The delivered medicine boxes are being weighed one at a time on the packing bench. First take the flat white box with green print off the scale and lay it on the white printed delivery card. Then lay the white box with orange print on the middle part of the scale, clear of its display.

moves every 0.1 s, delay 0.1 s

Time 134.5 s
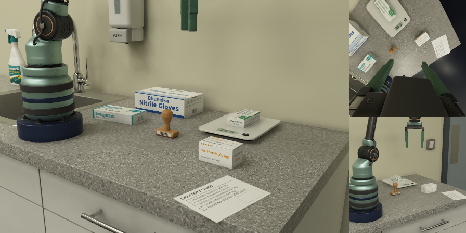C515 R511511457500600503517503402080

hold
R505503506500499500500
R514509514500498500500
R524516522500494500500
R530523529500489500500
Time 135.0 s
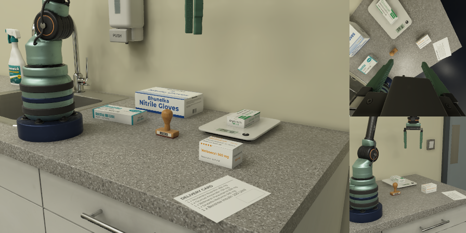C515 R515514462500600503520504402080

R533527533500485500500
R533529533500483500500
R533532532500483499500
R532533531500483499500
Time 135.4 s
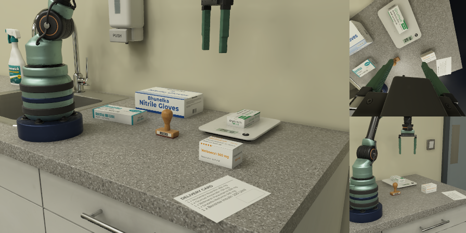C515 R529526476498600503541504409080

R532535531500483499500
R530537529500483499500
R528538528500483499500
R527538527500483499500
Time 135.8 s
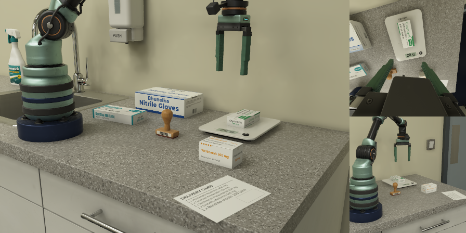C515 R542541489497600503563504422080

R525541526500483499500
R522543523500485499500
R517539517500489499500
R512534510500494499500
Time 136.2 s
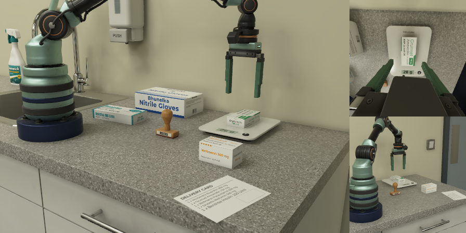C515 R552559499497600502579504439080

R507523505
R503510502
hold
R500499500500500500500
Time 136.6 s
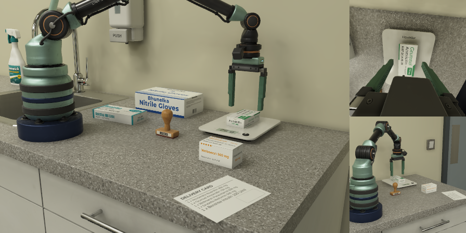C515 R555567502497600502581503441080

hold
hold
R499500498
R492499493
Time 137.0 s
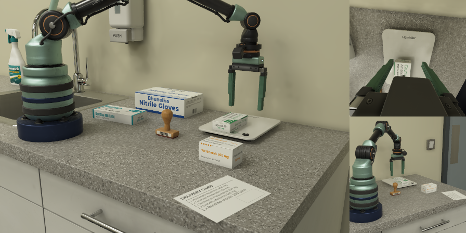C515 R555567502497600502581503441080

R485499486500499500500
R478502481500498500500
R475507479500498500500
R482515484
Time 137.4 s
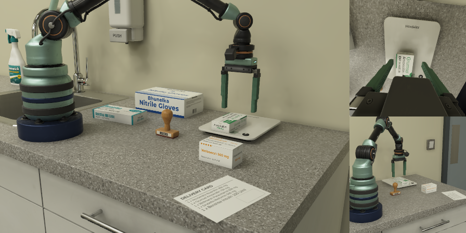C515 R547567495498600502582503443080

R492522493
R497522498
R499516500
R500508500
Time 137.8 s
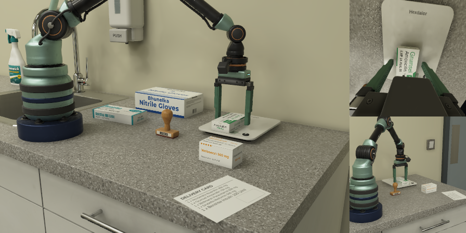C515 R544576492497600502582503443080

hold
hold
R500500500500500500471
hold
hold
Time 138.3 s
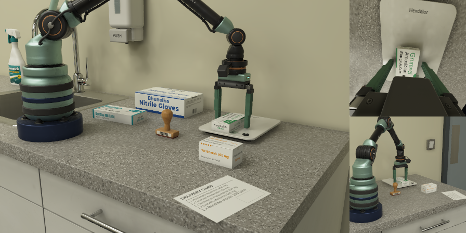C515 R544577492497600502582503443078

hold
R500498500
R500489500500500500496
R501479500
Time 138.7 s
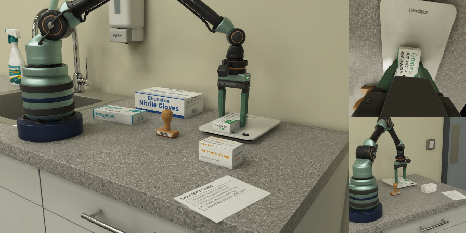C515 R544577492497600502582503443054

R501475500
R499477500
R499485500
hold
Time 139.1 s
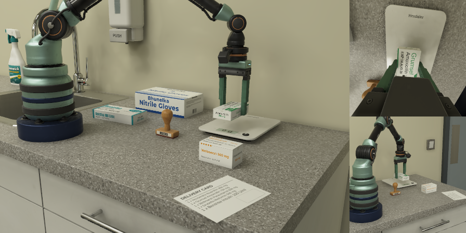C515 R544567492498600502582503443054

hold
hold
R497493486
R494486470500502500500
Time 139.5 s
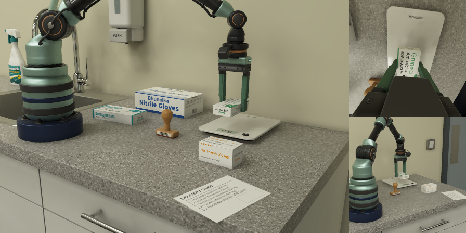C515 R544566491497600502582503443054

R492486458500506500500
R492489450500509500500
R490491445500510501500
R489493444500511501500
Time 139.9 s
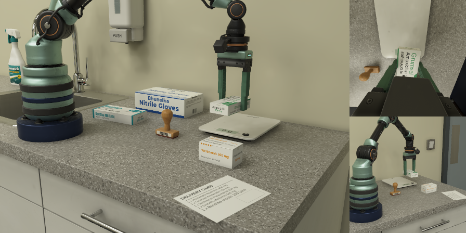C515 R540560472498600502576503436054

R490496443500512500500
R491499445500511500500
R491502445500511500500
R491505446500511500500
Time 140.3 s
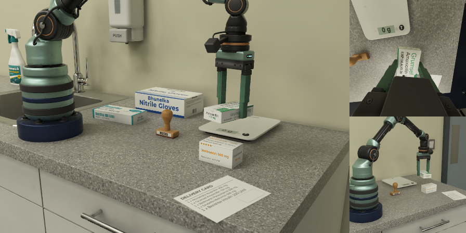C515 R536559447497600503564504423054

R491506446500511499500
R491507447500511499500
R492510447500512500500
R492515446500512500500
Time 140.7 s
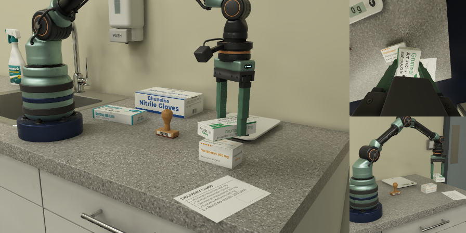C515 R531561424498600503550504414054

R491519448500511499500
R491523453499509499500
R494529463499506499500
R496532474500503500500
